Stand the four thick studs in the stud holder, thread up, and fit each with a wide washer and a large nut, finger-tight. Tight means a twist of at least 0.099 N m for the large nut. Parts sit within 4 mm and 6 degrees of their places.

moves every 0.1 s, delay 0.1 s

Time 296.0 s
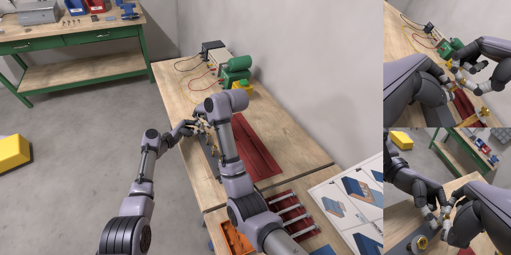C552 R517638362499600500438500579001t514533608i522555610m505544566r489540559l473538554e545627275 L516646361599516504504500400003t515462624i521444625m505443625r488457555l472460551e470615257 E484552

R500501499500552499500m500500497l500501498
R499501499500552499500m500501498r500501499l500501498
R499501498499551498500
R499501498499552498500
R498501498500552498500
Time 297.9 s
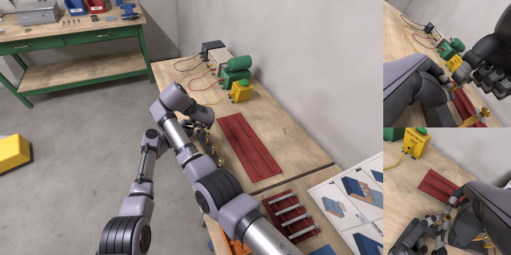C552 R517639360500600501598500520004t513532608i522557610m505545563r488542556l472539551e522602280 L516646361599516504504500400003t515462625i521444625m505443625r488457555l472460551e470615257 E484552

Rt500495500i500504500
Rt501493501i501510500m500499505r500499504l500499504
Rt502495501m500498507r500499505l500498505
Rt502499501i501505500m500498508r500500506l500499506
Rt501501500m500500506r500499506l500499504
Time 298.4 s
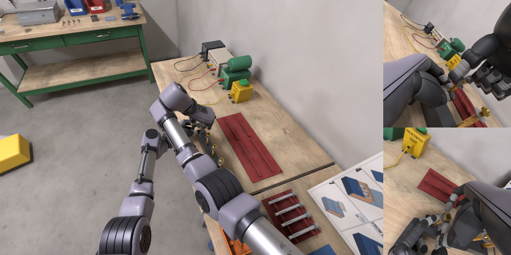C552 R517639360500600500598500520014t514526609i523567610m505543568r488541560l473538555e522602280 L516646361599516504504500400003t515462625i521444625m505443625r488457555l472460551e470615257 E484552

Ri500499500m500501504l500500503
R499500500500490500500i500499500m500501503r500499503
R500500501500471500500l500500501
R501501499500456500500r500500501 Lt507467483
R502500499500450500500
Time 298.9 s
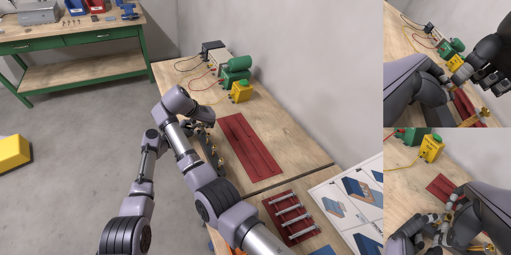C552 R517639361500600500588500547013t515527608i523566610m505544574r489540565l473538559e522608276 L516646361599516504504500400003t515462625i521444625m505444625r488457555l472460551e470615257 E484552

R501499500500448500500
R501500501501449500500
R502500500501448500500
R501500501500448500500
R500500502500448500500
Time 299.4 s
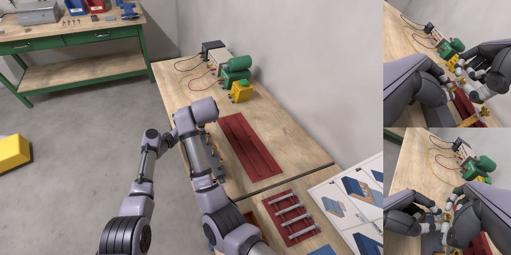C552 R517638361500600500511500599012t515527608i523566610m505544574r489540566l473537559e528626266 L516646361599516504504500400003t515462624i521444625m505443625r488457555l472460551e470615257 E484552

R500500501500448500500
R500501501500448500500
R499500501499448501500
R498500501499448501500
R498500501499448501500
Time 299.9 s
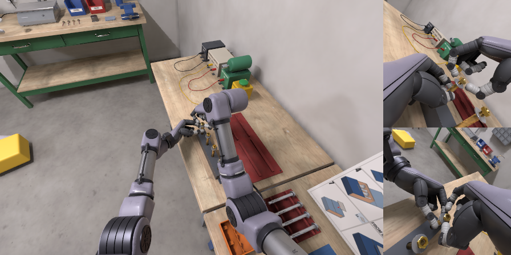C552 R517638362501600501423500564012t515527608i523566610m505544574r489540566l473537559e544626275 L516646361599516504504500400003t515462624i521444625m505443625r488457555l472460551e470615257 E484552

R499500500499449501500
R499500499499450501500
R499500498499456501500
R500499499499476501500
R500499499499493500500
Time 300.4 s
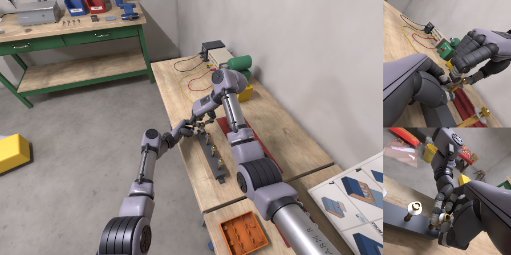C552 R516638362499600501402500482012t515527608i523566610m505544574r489540566l473537559e550607291 L516646361599516504504500400003t516462624i521444625m505444625r488457555l472460551e470615257 E484552

hold
R500500499
Rt501502500i500497500
Rt500504500i499495500
hold
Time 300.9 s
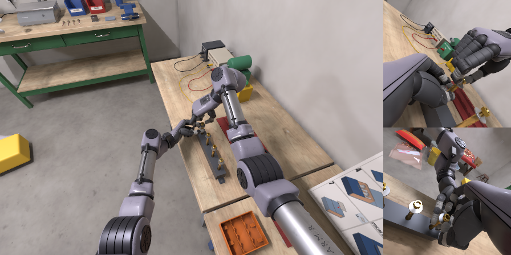C552 R516638362500600500402500480011t515528608i522564610m505544574r489540566l473537559e549604292 L516646361599516504504500400003t516462624i521444625m505444625r488457555l472460551e470615257 E484552

Rt500503500i500495500
Rt500502500i499495500
Rt500502500i499495500
Rt500498500i499495500 Lt505467484
Rt500500499i500499499
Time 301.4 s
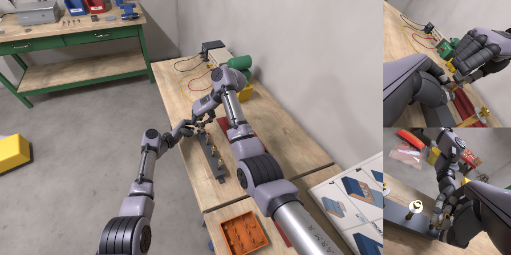C552 R516638362500600500402500480004t515532609i522557610m505544574r489540566l473537559e550604292 L516646361599516504504500400003t516462624i521444625m505444625r488457555l472460551e470615257 E484552

Rt501503498i500497497m500500499r500500499l500500499
Rt501507498i500496497m500500497r500500497l500500497
R500500500500506500500t501504499i500498499
R501500500500525500500i500497499m500500497r500500497
R502501500500542500500m500500497r500500497l500500498
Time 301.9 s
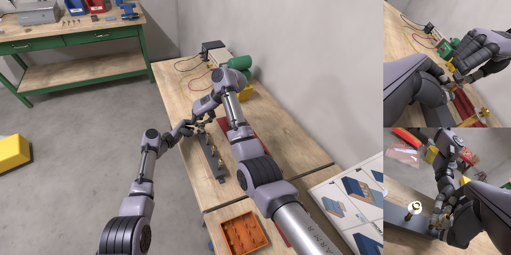C552 R516638362500600500401500489003t515532608i522556609m505544572r489540563l473537556e550605291 L516645361599516504504500400003t515462624i521444625m505444625r488457555l472460551e470615257 E484552

R502502499500549500500t501504499i500496498m500500497l500500498
R501501499500551500500i500495498m500500497r500500497l500500498
R501501499500552500500t501505498m500500497r500501497l500501498
R501501499500553500500t501506497i500494497m500500497l500501498
R501501499500552499500t501507497m500500497r500501498l500501498
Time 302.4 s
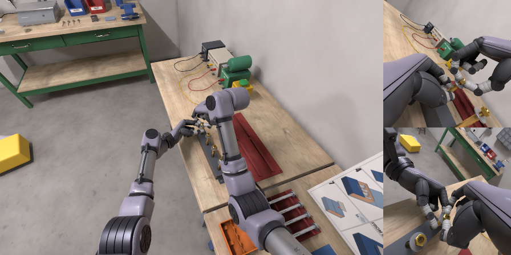C552 R517638362499600500432500573002t515533608i522556609m505544567r488541559l473538554e546626277 L516645361599516504504500400003t515462624i521444625m505443625r488457555l472460551e470615257 E484552

R501501498500552499500i499493496m500500497r500501498l500501498
R500501498500552499500t502508497m500501498
R500501498500552499500i499492496m500501498r500501498l500501499
R499500499500552498500r500501499l500501499
R499500499499551498500
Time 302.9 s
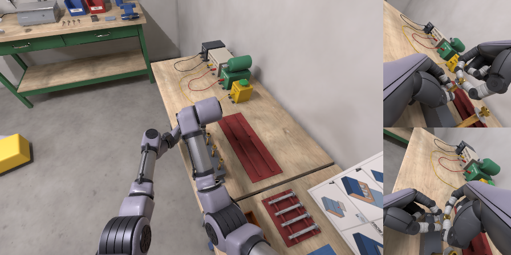C552 R518639361498600500524500597002t514533608i522555609m505545563r488542556l472539551e529627266 L516645361599516504504500400003t515462624i521444625m505444625r488457555l472460551e470615257 E484552

R499500498499551499500
R498500498500551499500
R498500499499550499500
R498500499499546499500
R499500498499529499500
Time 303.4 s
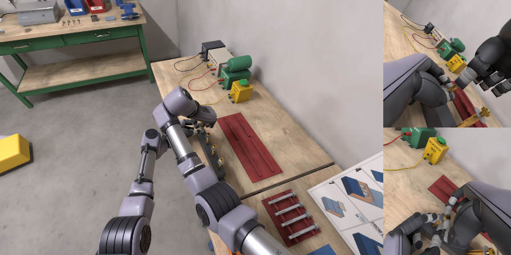C552 R517639361499600501593501536002t514533608i522555609m505545563r488543556l472540551e523611275 L516646361599516504504500400003t515462624i521444625m505444625r488457555l472460551e470615257 E484552

R500500498499510499500
hold
hold
Rt502506498i499494497
Rt501502499i500498499
Rt500499500i500501500
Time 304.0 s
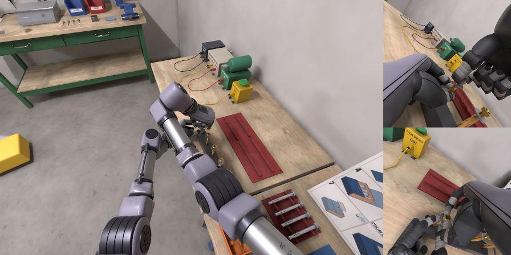C552 R517638360500600501598500520002t514533608i522556610m505545563r488543556l472540551e522602280 L516646361599516504504500400003t515462624i521444625m505444625r488457555l472460551e470615257 E484552

hold
Rt500499500i500501500
Rt500499500
Rt500497500i500503500
Rt501493500i501509499m500499503r500499503l500499502
Rt501494500i501509499m500499506r500499505l501498505
Rt501497500i500506500r500499505l501498507
R500500500500497500500t501501500i500501501m500500506r500499506
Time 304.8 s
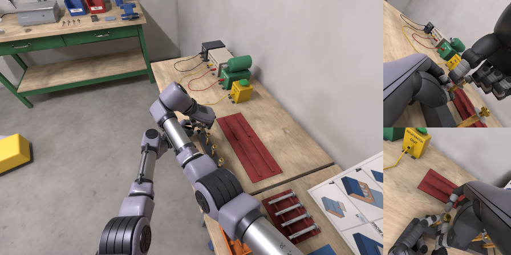C552 R517639360500600500598500520014t514526608i523566609m505544567r488542559l473538554e522602280 L516646361599516504504500400003t515462624i521444625m505444625r488457555l472460551e470615257 E484552

R499500500500479500500m500500506r500499505l500500504
R500501500500461500500r500499504l500500502
R501501498500452500500m500500503
R502500500500449500500
R501500501500449500500r500500501
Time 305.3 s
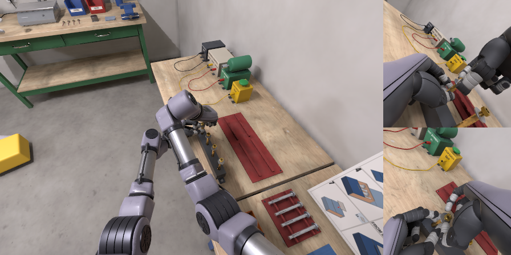C552 R517638361499600500570501571012t515527608i523565610m505544574r489540565l473538559e523616271 L516645361599516504504500400003t515462624i521444625m505443625r488457555l472460551e470615257 E484552

R501500501500448500500
R501500500501447500500
R501500501501448500500
R500500502500449500500
R499500502500448500500
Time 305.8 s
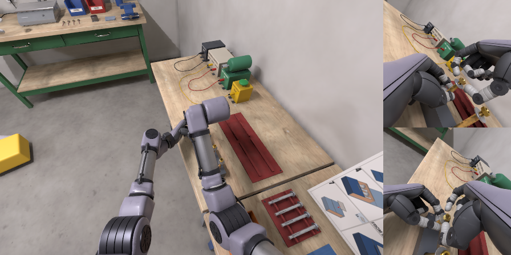C552 R517639361500600500479500598012t515527608i523565610m505544574r489540566l473538559e532628267 L516645361599516504504500400003t515462624i521444625m505444625r488457555l472460551e470615257 E484552

R499500501499448501500
R499501500499449501500
R499500500499448501500
R499500500499448501500
R499499500499450501500
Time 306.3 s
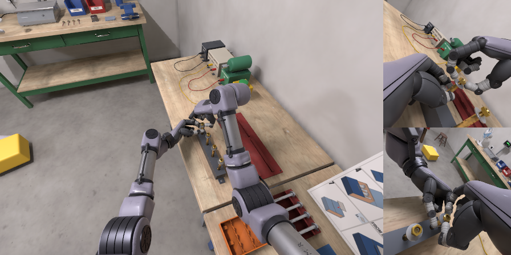C552 R517639362501600501407500538012t515527608i523565610m505544574r489540566l473538559e548623280 L516646361599516504504500400003t515462624i521444625m505444625r488457555l472460551e470615257 E484552

R499499499499451500500
R499499499499467500500
R499499499499487501500
hold
hold
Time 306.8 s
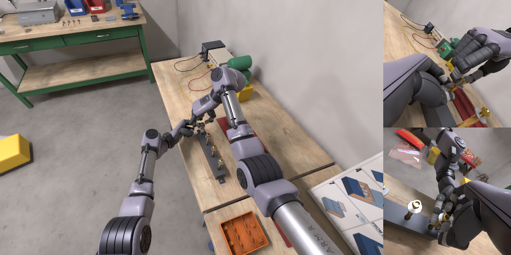C552 R516638362500600500402500480012t515527608i523565610m505544574r489540566l473538559e549604292 L516646361599516504504500400003t515462624i521444625m505444625r488457555l472460551e470615257 E484552

Ri500499500
Rt500504500i499495500
hold
Rt500504500i499495500
Rt500503500i499494500
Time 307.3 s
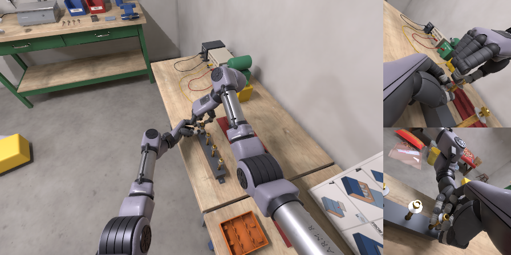C552 R516638362500600500402500480007t515530608i522561610m505544574r489540566l473538559e549604292 L516646361599516504504500400003t515462624i521444625m505444624r488457555l472460551e470615257 E484552

hold
Rt500502500i499494500
Rt500500499i500498498
Rt501503498i500496497m500500498r500500498l500500499
Rt501506497i499494495m500500497r500500497l500500497
Rt501507497m500500497
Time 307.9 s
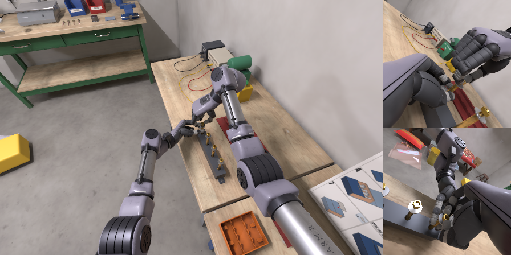C552 R516638362500600500402500480003t515532608i522556609m505544573r489540565l473538559e549604292 L516646361599516504504500400003t515462624i521444625m505444625r488457555l472460551e470615257 E484552

R501500500500514500500t501508497i499492496m500500497r500500497
R502500500500533500500m500500497r500500497l500500498
R502502499500545500500t502507498m500500497l500500498
R502501499500550500500m500500497r500500497l500500498
R501501499500551500500m500500497l500501498
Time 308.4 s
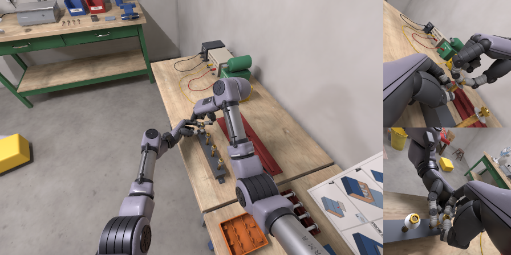C552 R517638362500600500405500531001t514533608i522555609m505544568r489540561l473538555e550617285 L516645361599516504504500400003t515462624i521444625m505444625r488457555l472460551e470615257 E484552

R501501499500552500500
R501501499500551500500t502507497m500500497r500501497l500501498
R501500499500552499500
R500500498500551499500
R499501498500552499500m500501498r500501499l500501499
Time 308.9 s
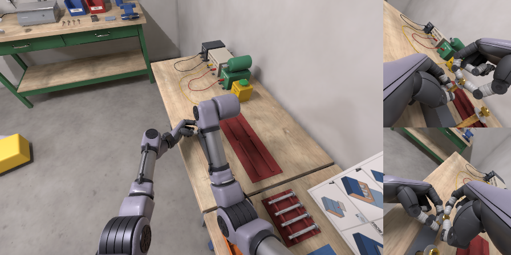C552 R518638362499600500473500596002t515533608i522555609m505544564r488541557l473539552e538628270 L516645361599516504504500400003t515462625i521444625m505444624r488457555l472460551e470615257 E484552

R499501498499551499500
R498501498499551498500
R498501498499552498500
R498501498500552499500
R498501498500550499500
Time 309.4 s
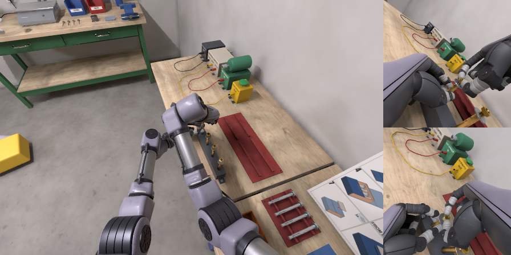C552 R518639361499600500565501576002t514533608i522555609m505545562r488542556l472540551e525621268 L516646361599516504504500400003t515462624i521444625m505444624r488457555l472460551e470615257 E484552

R497501499499548499500
R498500499499540499500
R499500498499522499500
hold
hold
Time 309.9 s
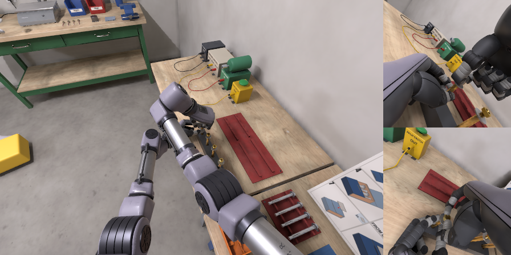C552 R517639360500600501598500520002t514533608i522555609m505545562r488542556l472540551e522603280 L516646361599516504504500400003t515462624i521444625m505444624r488457555l472460551e470615257 E484552

hold
Rt502504498i499496498
Rt500501500i500499500
Rt500499500i500501500
hold
Rt500499500
Rt500499500i500501500
Rt500495500i500504499
Rt501493500i501510499m500499505r500499504l500499503 Lt507467484
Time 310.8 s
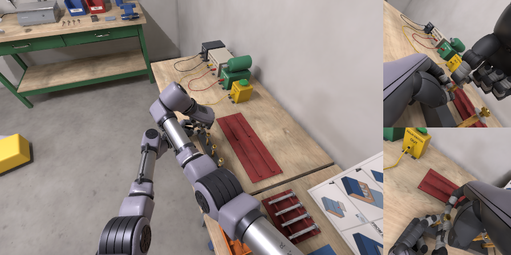C552 R517639360500600501598500520005t513532608i522558610m505545562r488542556l472540551e522602280 L516646361599516504504500400003t515462625i521444625m505444624r488457555l472460551e470615257 E484552

Rt502495500m500498507r500499505l500499504
Rt502499501i501505501m500498508r500499506l500499505
R500500500500493500500m500500506r500499505l500499505
R500500500500474500500i500499501m500501505r500499505l500499504
R501501499500458500500
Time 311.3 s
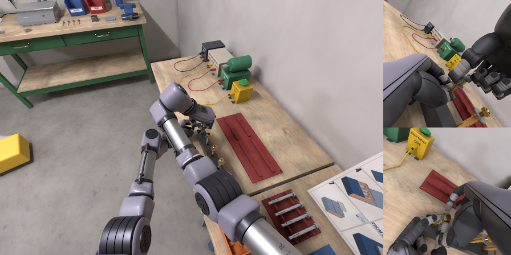C552 R517638361500600500595500530013t515527609i523566610m505543572r489541563l473538557e522603279 L516646361599516504504500400003t516462625i521444625m505444624r488457555l472460551e470615257 E484552

R502501498500452500500
R502500500500450500500
R501500500500449499500
R501500500501449499500
R501500501500449500500
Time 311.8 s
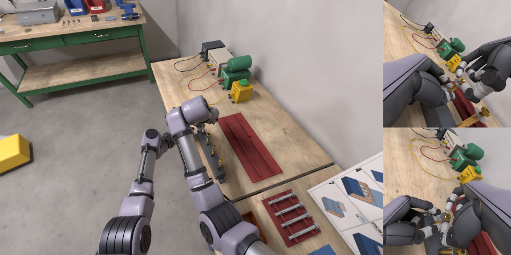C552 R517639361500600500533500594013t515527609i523566610m505544574r489540566l473538559e526624267 L516646361599516504504500400003t516462625i521444625m505444624r488457555l472460551e470615257 E484552

R501500502500449500500
R500500502500449501500
R499500501499448501500
R499500501499447501500
R499500501499448501500
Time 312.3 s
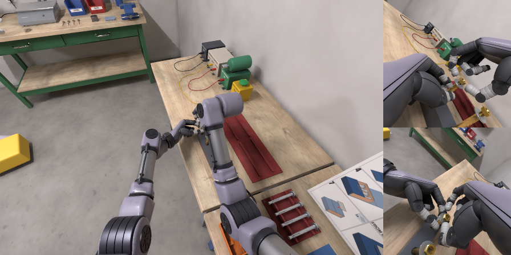C552 R517638362501600500440500580013t515527609i523566610m505544574r489540566l473538559e540628272 L516645361599516504504500400003t516462625i521444625m505444624r488457555l472460551e470615257 E484552

R498500500499448501500
R498500500499448501500
R499500500499449501500
R499499499499454501500
R500499498499472501500
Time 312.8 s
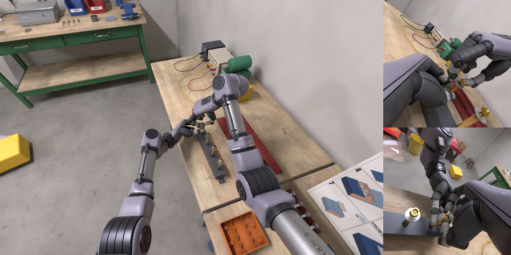C552 R516639362500600501400500496013t515527609i523566610m505544574r489540566l473538559e550613288 L516646361599516504504500400003t516462625i521444625m505444624r488457555l472460551e470615257 E484552

R500499498499490500500
Lt505467483m500519489
hold
Rt500501500i500498500
Rt500504500i499495500
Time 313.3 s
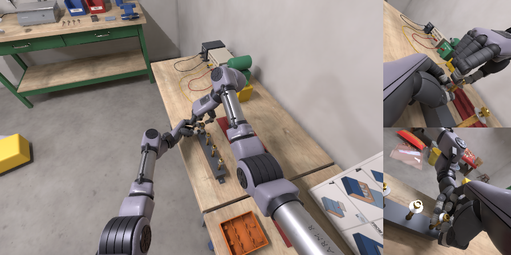C552 R516638362500600500402500479013t515527609i523566610m505544574r489540566l473538559e549603292 L516645361599516504504500400003t515462624i521444625m505444624r488457555l472460551e470615257 E484552

hold
Rt500504500i499495500
Ri499495500
Rt500502500i499495500
Rt500498500i499495500
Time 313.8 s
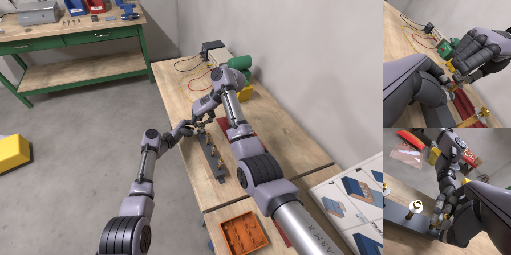C552 R516638361500600500402500480004t515532609i522558610m505544574r489540566l473538559e549603292 L516645361599516504504500400003t515462624i521444625m505444624r488457555l472460551e470615257 E484552

Rt500500499i500499499
Rt501503498i500497498m500500499r500500499
Rt501507497i500495496m500500497r500500497l500500497
R500500500500504500500t501505498
R501500501500520500500t501505498i500494497m500500497r500500497
R502501500500538500500m500500497r500500497l500500498
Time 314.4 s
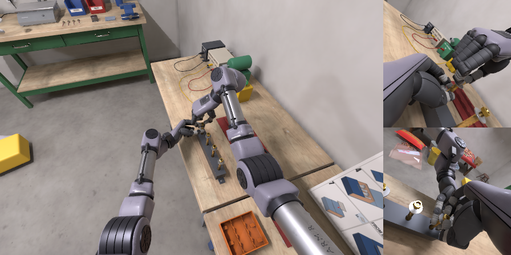C552 R516638362500600500402500482002t515532608i522556609m505544571r489540563l473538557e549604292 L516645361599516504504500400003t515462624i521444625m505444624r488457555l472460551e470615257 E484552

R502502499500547500500t501506498m500500497l500500498
R501501499500550500500i500494497m500500497r500500497l500500498
R501501499500550500500t501507498i499493497m500500497r500501497l500501498
R502501499500551500500m500500497l500501498
R502501498500551499500t502508497m500500497r500501498l500501498
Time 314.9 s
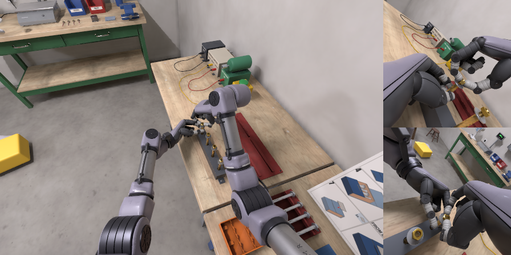C552 R517638362499600500422500562002t515533608i522555609m505544567r489540559l473538554e547625277 L516645361599516504504500400003t515462624i521444625m505444624r488457555l472460551e470615257 E484552

R501501498500552499500m500500497r500501498l500501498
R500501498500552499500
R500501498500551498500
R500501498500552498500
R499501499500552498500
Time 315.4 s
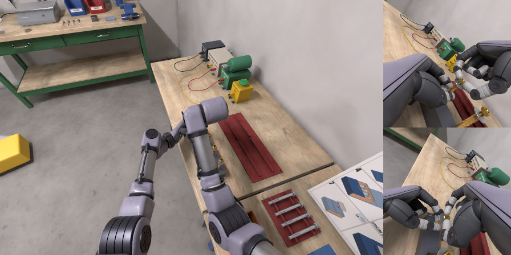C552 R518638361499600500508500600001t515533608i522555610m505544563r488542556l472539551e530627267 L516645361599516504504500400003t515462624i521444625m505444624r488457555l472460551e470615257 E484552

R498501499499551499500
R498501498499552499500
R498501498499552499500
R498501499499550499500
R499500499499535499500
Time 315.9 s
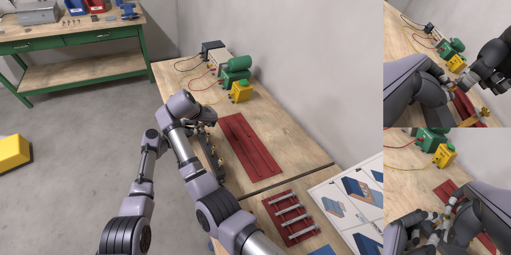C552 R517639361499600501587501549001t514533608i522555609m505544563r488542556l472539551e523613274 L516646361599516504504500400003t515462624i521444625m505444624r488457555l472460551e470615257 E484552

R500500498499514499500
hold
hold
hold
hold
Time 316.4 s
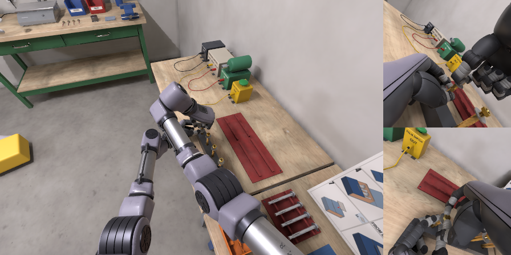C552 R517639361500600501598500520001t514533608i522555610m505544563r488542556l472539551e522602280 L516646361599516504504500400003t515462624i521444625m505444624r488457555l472460551e470615257 E484552

hold
R499501498
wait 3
Rt502504498i500495497m500501500r500501500l500501500
Rt500501500i500499500m500501500r500501500l500501500
Rt500499500i500501500m500499500r500499500l500499500
Rm500499500r500499500l500499500
Rt500499500
